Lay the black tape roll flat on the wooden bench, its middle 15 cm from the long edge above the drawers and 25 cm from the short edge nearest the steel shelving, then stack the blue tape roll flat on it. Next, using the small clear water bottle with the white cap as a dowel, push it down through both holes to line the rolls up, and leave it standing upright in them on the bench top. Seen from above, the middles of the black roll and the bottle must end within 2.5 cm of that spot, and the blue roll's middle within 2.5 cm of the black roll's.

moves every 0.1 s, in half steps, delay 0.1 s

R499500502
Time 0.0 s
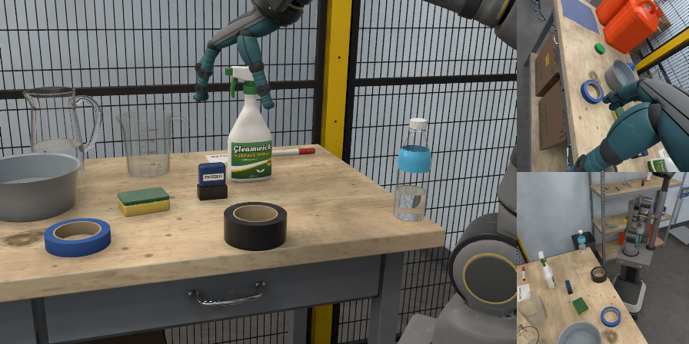C518 R494534430499600501412498548081t513490603i518589604m503590605e589517402

R499502504t500503501i500498501m500499500
R500506510500502500500t500508502i500495501m500497500
R505512521500504500500t500503501i500498501m500499500
R508518530500506500500t500512502i500492502m500494500
R513526541500508500500t500499500i500501500m500498500
R514536552500510500500i500501500m500499500
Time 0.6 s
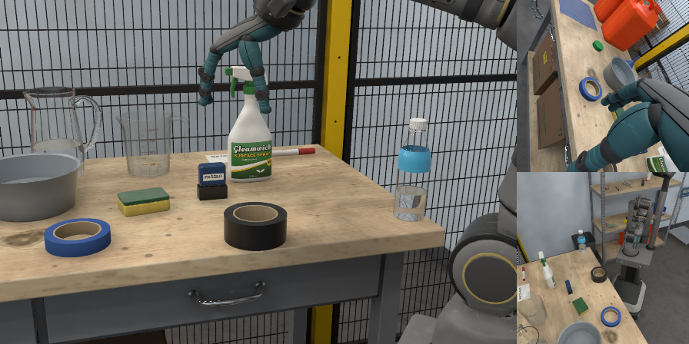C518 R495536433499600502413498550074t513498605i518583606m503586605e590517402

R515542562500512500500t500497499i500502499m500499500
R517548569500514500500t500505501i500497501m500498500
R520552576500516500500t500501500i500499500
R521558581500518500500t500504501i500497501m500498500
R522562587500518500500t500514501i500490501m500495500
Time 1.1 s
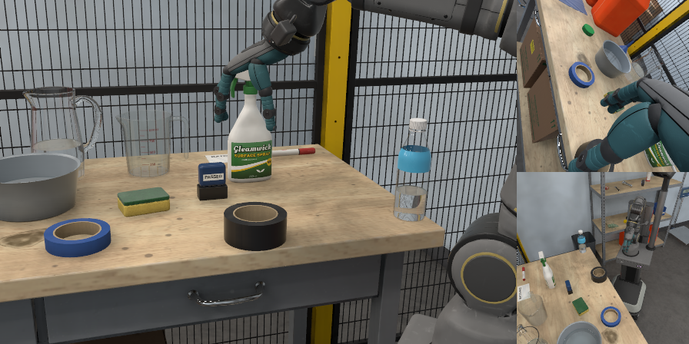C518 R498545445499600501418498557073t513498605i518583606m503584605e591518401

R524564591500520500500t500500499i500501499m500497500
R527566593500520500500t500498498i500503498m500497500
R527568593500520500500t500494498
R525570592501520498500t500498499i500505498m500498500
R523570588501520498500t500501500i500504498m500498500
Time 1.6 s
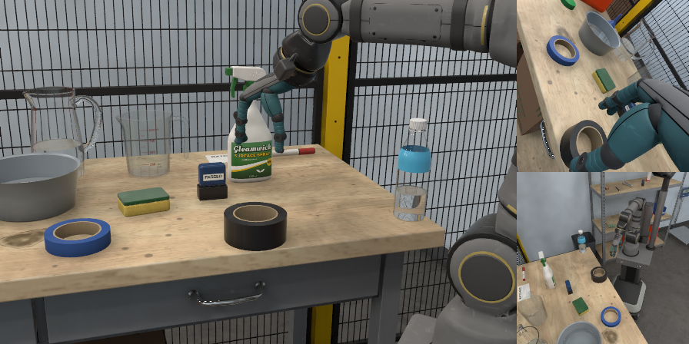C518 R504558463499600501426499567067t513500604i518579607m503580605e590517402

R522572579500518500500t500502500i500500498m500497500
R518574572500518500500t500513501i500501500m500496500
R514576556500516500500t500503500i500505498m500498500
R510574541500514500500t500501500i500501499m500498500
R507570525502512501500t500498500i500494499m500498500
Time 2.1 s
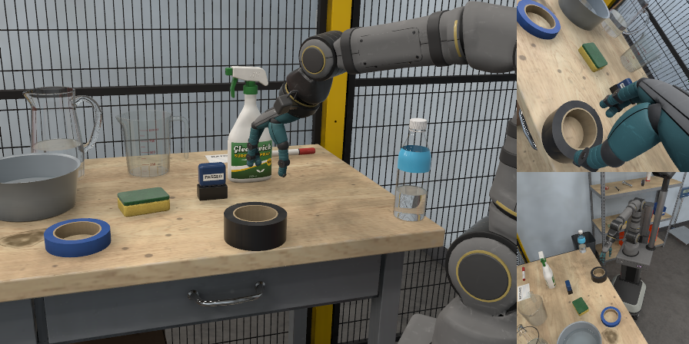C518 R507572477500600501435499576060t513506605i517582606m504576605e585516406

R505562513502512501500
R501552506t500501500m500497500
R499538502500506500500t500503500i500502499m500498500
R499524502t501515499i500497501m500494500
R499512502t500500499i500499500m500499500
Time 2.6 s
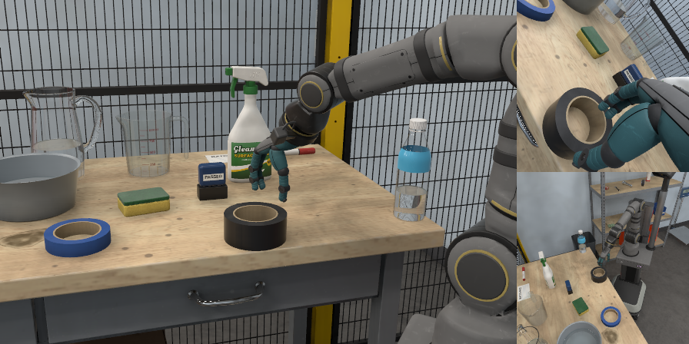C518 R508583479499600501440499580053t513508605i517576606m504572605e582516408

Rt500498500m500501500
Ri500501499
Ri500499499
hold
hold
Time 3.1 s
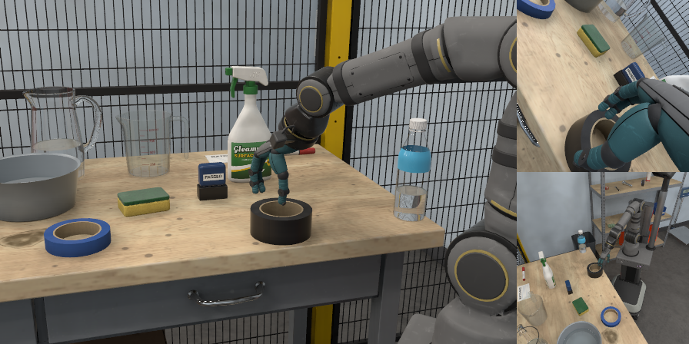C518 R508584479499600501440499580054t513506605i517573605m504573605e582516408

hold
R503502502500502500500
R507504505500504500500
R513506509500506500500
R521508512500508500500
R527512517500510500500
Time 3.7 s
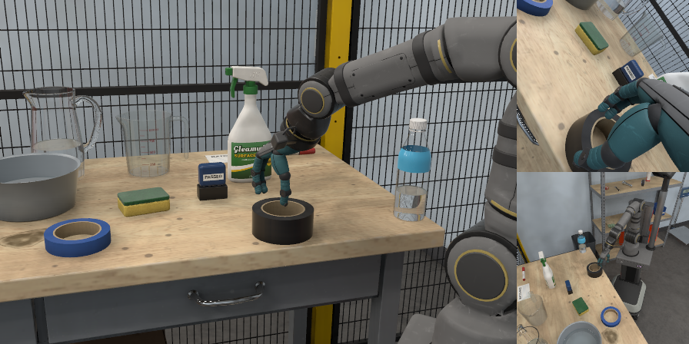C518 R510585480499600502442498582054t513506605i517573605m504573605e582516407

R535514520500512500500
R540518523501514498500
R543522526501516498500
R540532523500518500500
R532542520500518500500
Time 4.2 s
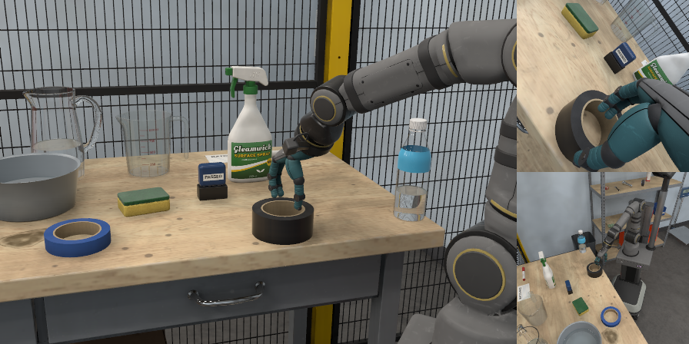C518 R517588484500600502449498586054t513506605i517573605m504573605e583516407

R521550515
R513554509500508500500
R505554503
R502550501
R500546500
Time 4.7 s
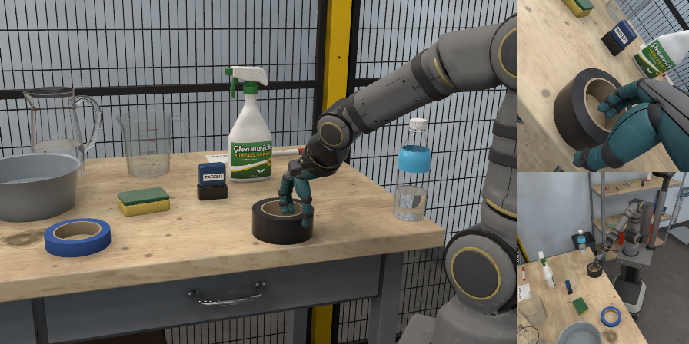C518 R521598486500600502456498590054t513506605i517573605m504573605e580516409

R499540502
R497530500
R497520500
R500510500
hold
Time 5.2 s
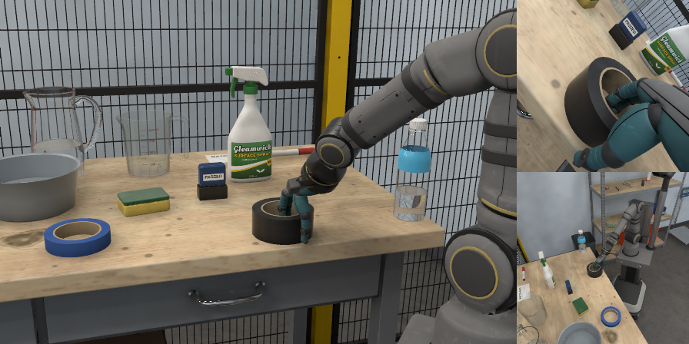C518 R520604486500600502456498590054t513506605i517573605m504573605e577516412

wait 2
R499500502t500501500i500496500m500497500
Rt500503500i500494500m500495500
Rt500504500m500495500
Ri500495500m500495500
Rt500503500i500495500m500495500
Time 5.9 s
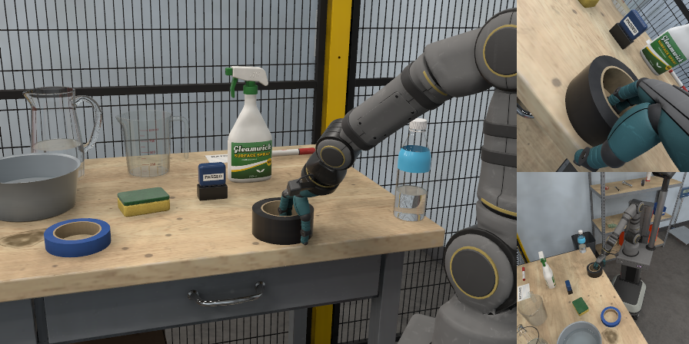C518 R521605486500600502456498590047t513509605i517567605m504568605e577516412

Rt500504500i500495500m500495500
Ri500495500m500495500
Rt500504500i500495500m500495500
Rt500505500i500496500m500495500
Ri500496500m500495500
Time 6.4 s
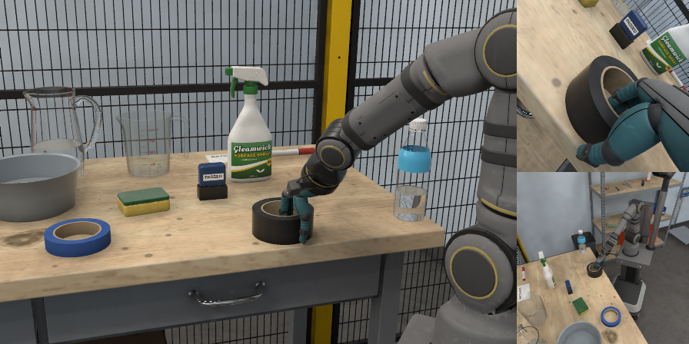C518 R521605486500600502456498590036t513513605i517561605m504562605e577516412

Rt500505500i500496500m500495500
Rt500505500i500496500m500495500
Rt500506500i500496500m500495500
Rt500506500i500496500m500499500
Rt500506500i500495500
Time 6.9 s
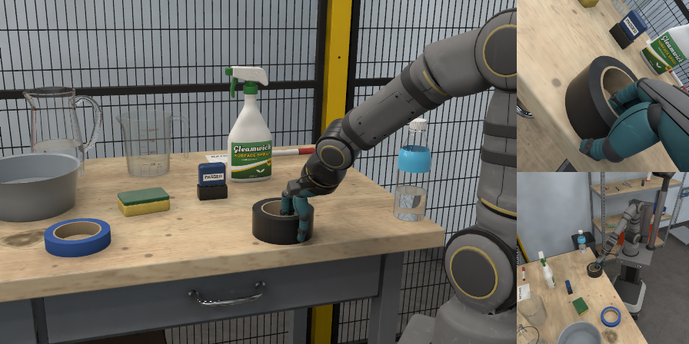C518 R520605486500600502456498590023t513520605i517555605m504555606e577516412

Rt500506500i500495500
Rt500506500i501500500m500501500
Rt500509497i500494498m500496499
Rt502524489i499484493m500491496
Rt505536479i499474487m500486494
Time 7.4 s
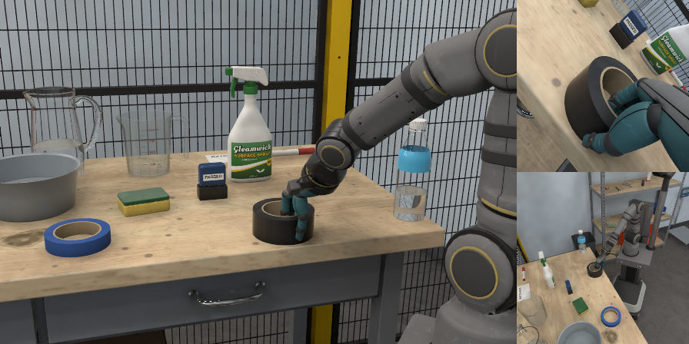C518 R521605486500600502456498590014t513526605i517552605m504554605e577516412

Rt505539476i499472485m500486493
Rt505538478
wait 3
R500496500
R500490500
R500480500
R499472502
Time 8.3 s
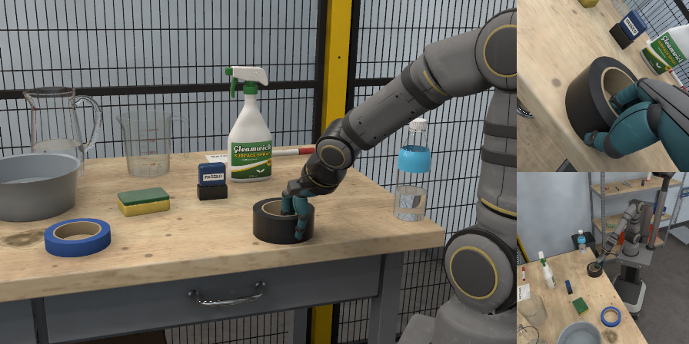C518 R521604486500600502456498590012t513528604i517552605m503553605e577516412

R501462506
R504454512
R509456526
R514462539
R518476554
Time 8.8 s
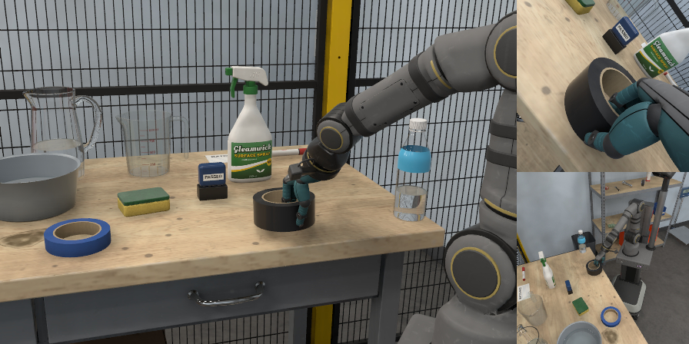C518 R521598487500600502456499590012t513528604i517552605m503553605e579516410

R522486562
R523494568
R522496569
R520498568
R520500566
